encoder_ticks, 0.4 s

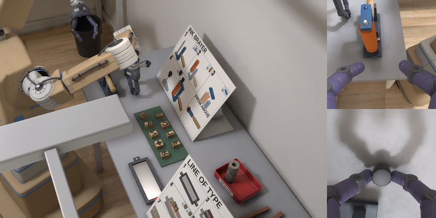R joints 120 26 -126 93 -64 22 -100, 443 -259 24, 0 0 -100, -27 -96 0, 21, tips 0 -19 145, 0 19 146. L joints 130 14 -144 85 15 54 -173, 415 26 166, -25 -66 -71, -94 35 0, 46, tips 0 32 146, 0 -31 147. Torso joints 378. Base. Camera -356 -1225 1266, 49 47 -74, 72 -69 4
3411,2339,612,3106,1314,2299,914,21,0,-19,145,0,19,146,3533,2207,409,3021,2218,2664,75,46,0,32,146,0,-31,147,378,0,0,2048

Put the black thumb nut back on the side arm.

3473,2323,633,3108,1275,2358,883,6,0,-1,138,0,-8,134,3533,2207,409,3021,2218,2664,75,46,0,31,146,0,-31,146,378,0,0,2048
